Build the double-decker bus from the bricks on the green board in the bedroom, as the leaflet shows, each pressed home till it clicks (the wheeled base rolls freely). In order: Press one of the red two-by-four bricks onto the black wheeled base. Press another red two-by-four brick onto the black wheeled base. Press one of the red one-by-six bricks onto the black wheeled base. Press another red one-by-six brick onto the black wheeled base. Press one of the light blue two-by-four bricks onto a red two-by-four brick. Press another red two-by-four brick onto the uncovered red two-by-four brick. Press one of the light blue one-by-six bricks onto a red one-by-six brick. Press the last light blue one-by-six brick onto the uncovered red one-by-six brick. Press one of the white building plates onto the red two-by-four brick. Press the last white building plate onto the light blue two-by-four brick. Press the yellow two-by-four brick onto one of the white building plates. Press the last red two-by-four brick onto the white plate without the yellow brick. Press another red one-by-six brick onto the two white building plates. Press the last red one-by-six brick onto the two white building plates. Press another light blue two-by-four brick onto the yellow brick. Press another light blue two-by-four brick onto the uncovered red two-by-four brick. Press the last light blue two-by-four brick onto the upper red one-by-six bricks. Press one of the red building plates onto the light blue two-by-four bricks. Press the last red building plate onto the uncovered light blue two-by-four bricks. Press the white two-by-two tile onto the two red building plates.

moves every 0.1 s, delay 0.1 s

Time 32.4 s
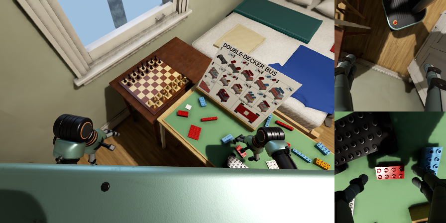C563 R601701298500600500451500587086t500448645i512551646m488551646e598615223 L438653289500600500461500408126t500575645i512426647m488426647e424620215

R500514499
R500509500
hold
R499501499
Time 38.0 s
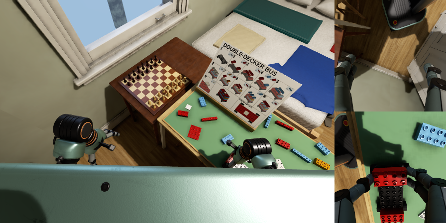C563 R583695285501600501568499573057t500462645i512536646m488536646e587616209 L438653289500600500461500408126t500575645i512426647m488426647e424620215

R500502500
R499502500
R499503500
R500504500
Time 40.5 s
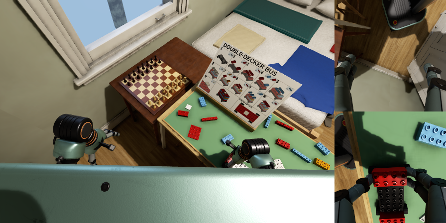C563 R583697286501600501569499573058t500461644i512536646m488536646e586617210 L438653289500600500461500408126t500575645i512426647m488426647e425620215

R500491499t500497500i500503500m500503500
R499482501t500496500i500504500m500504500
R496474510500496500500t500493500i500508500m500508500
R493472521500491500500t500495500
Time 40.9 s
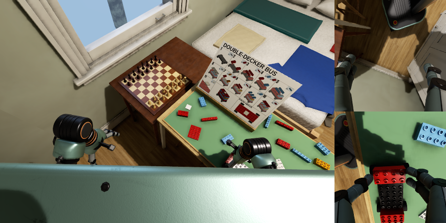C563 R583694286501600500569499573064t500458644i512539646m488539646e587616209 L438653289500600500461500408126t500575645i512426647m488426647e424620215

R490479534500486500500t500497501
R488491542499483500500
R486498545499481500500
R485500546500481500500
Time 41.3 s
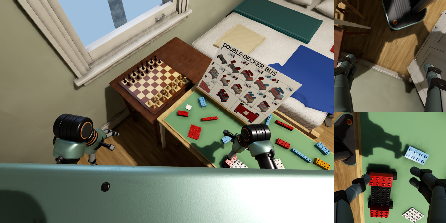C563 R579686298501600500555500584076t500453645i512546646m488546646e583621219 L438653289500600500461500408126t500575645i512426647m488426647e424620215

R486502545500481500500
R486504544500481500500
R486505544500481500500
R486505545501481500500
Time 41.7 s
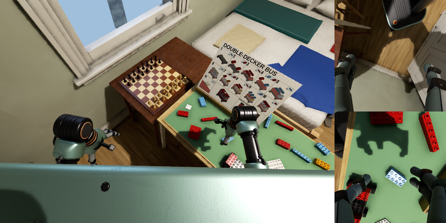C563 R573687317500600499530500595076t500453645i512546646m488546646e572626238 L438653289500600500461500408126t500575645i512426647m488426647e425620215

R486506545501481500500
R487508543500482500500
R488510540500483500500
R490511533501486500500
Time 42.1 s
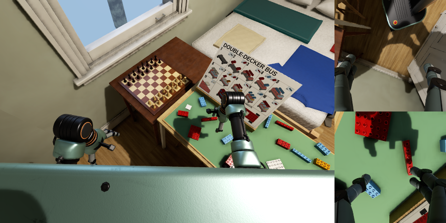C563 R568690335500600499504501600076t500453645i512546646m488546646e565624257 L438653288500600500461500408126t500575645i512426647m488426647e425620214

R494510521501491500500
R496509511501495500500
R499505503501498500500
hold
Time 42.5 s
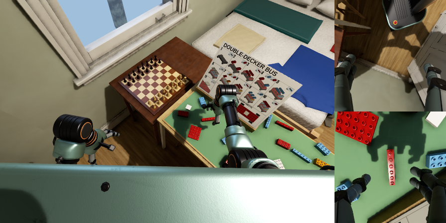C563 R565695345500600499489501599076t500453645i512546646m488546646e562621268 L438653288500600500461500408126t500575645i512426647m488426647e424620214

hold
R500500499500500500500
hold
R500499499
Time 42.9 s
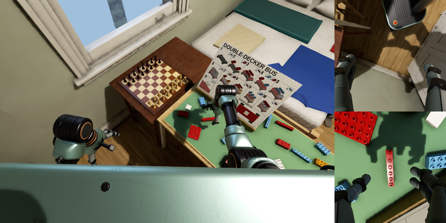C563 R565696346500600500488500599076t500453645i512546646m488546646e562621268 L438653288500600500461500408126t500575645i512426647m488426647e424620214

Rt500504500i500495500m500495500
R500501499t500512500i500487500m500487500
R500504499t500512500
R500505499t500512500i500488501m500488501
